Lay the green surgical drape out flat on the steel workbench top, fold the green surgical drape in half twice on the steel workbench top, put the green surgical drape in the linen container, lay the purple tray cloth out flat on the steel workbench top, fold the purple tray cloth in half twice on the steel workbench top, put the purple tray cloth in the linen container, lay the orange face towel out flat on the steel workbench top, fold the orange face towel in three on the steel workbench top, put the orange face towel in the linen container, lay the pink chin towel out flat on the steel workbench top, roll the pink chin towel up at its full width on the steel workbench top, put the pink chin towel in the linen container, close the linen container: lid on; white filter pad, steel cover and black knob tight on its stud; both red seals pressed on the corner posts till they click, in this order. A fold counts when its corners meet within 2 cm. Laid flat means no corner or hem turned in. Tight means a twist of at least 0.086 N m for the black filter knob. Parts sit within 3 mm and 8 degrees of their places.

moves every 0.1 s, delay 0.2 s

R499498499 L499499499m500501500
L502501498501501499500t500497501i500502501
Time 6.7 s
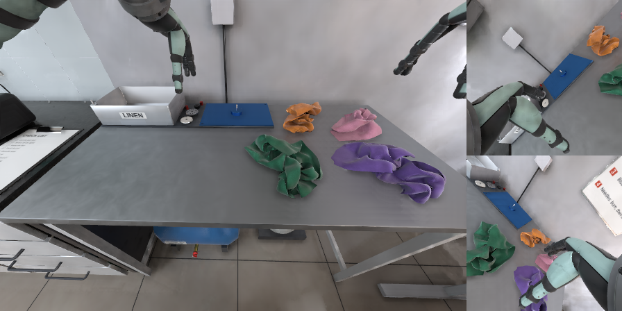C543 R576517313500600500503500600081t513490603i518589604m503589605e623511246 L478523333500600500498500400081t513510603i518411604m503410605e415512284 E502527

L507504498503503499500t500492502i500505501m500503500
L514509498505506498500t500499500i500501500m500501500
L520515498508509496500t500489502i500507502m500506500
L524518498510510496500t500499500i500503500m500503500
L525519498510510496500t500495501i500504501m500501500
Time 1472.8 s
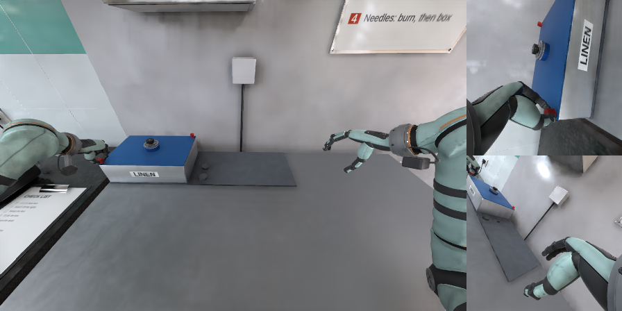C537 R573562334475595521462471588062t513502605i518577605m503577605e610590270 L387581354461589524458506410002t514471605i514450605m506462553e375566257 E501527

Lt503473487i504526486
L499501499t504471486i505527485
hold
L500501499
hold
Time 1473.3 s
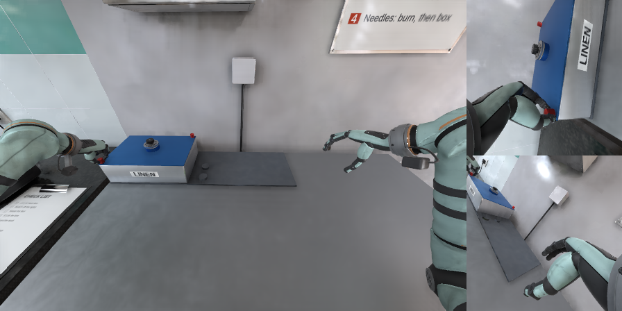C537 R573563334475595521462471588062t513502605i518577605m503577605e610590270 L387581354461589524458506410002t513471604i514450605m506462553e375566257 E501527

L499502499
hold
L499502499
hold
L499503500
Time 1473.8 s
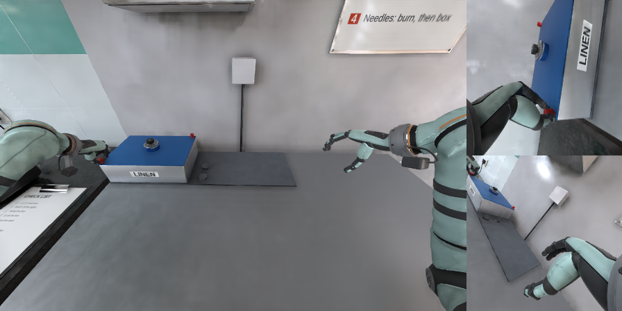C537 R573563334475595521462471588062t513502605i518577605m503577605e610590270 L387581354461589524458506410002t513471604i513450605m506462553e375566257 E501527

hold
L499503499
L499503499
hold
L499504500
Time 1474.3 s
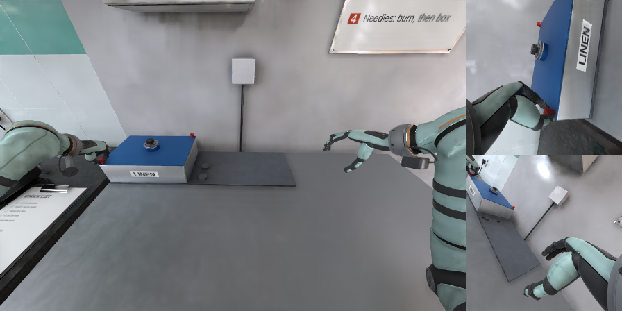C537 R573563335475595521462471588062t513502605i518577605m503577605e610590270 L387582354461589524458506410002t513470604i513450605m506462553e375567257 E501527

hold
hold
L499505500
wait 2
L498505500
L498506500
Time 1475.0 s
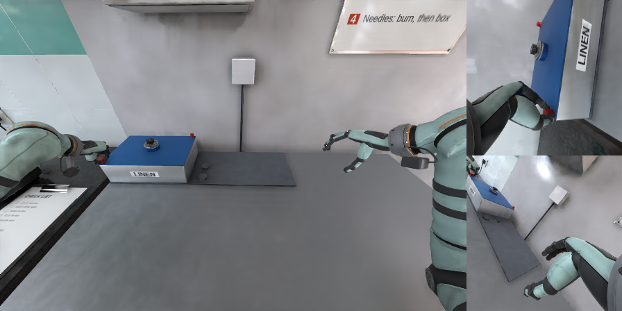C537 R573563335475594521462471588062t513502605i518577605m503577605e609590270 L387582355461589524458506410002t512470604i513450605m506462553e375567257 E501527

hold
hold
L499506500
hold
hold
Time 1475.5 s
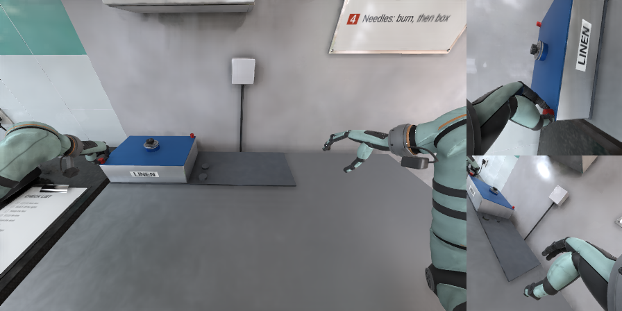C537 R573563335475594521462471588062t513502605i518577605m503577605e609590270 L387582355461589524458506410002t512470604i513450605m506462553e375567257 E501527

L498506500
hold
L498504500t507472487
L498503500
L498502500
L499501499
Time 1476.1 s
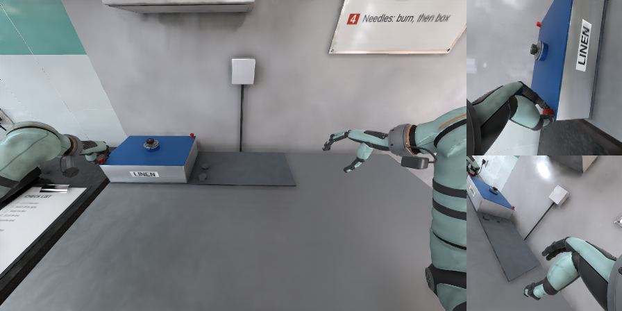C537 R573563335475594521462471588062t513502605i518577605m503577605e609590270 L387582355461589524458506410002t512471604i513450605m506462553e375567257 E501527

L499500499
L499499499
L499499499
L499498499
hold
